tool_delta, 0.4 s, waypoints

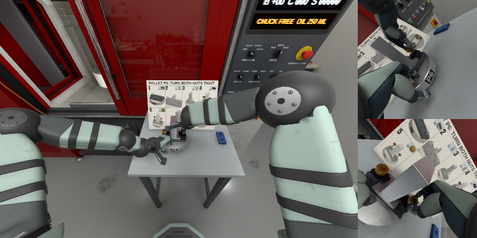R 28 476 416, 1 100 0, 0 0 100, 10, tips 14 24 104, 13 55 105, 5 37 52, -9 36 47. L -53 530 343, 17 98 11, -46 18 -87, 26, tips 13 -13 104, 12 -66 106, 5 -37 62, -8 -34 55. Base. Head 0 43. Camera 1480, 0 69 73, 100 0 0

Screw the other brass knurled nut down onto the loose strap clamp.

R501500502500503500499t500499500i500500500m500500500r500499500 L497507514495500498486t500500500i501510499m500500498r500500499 B500500500 E499500
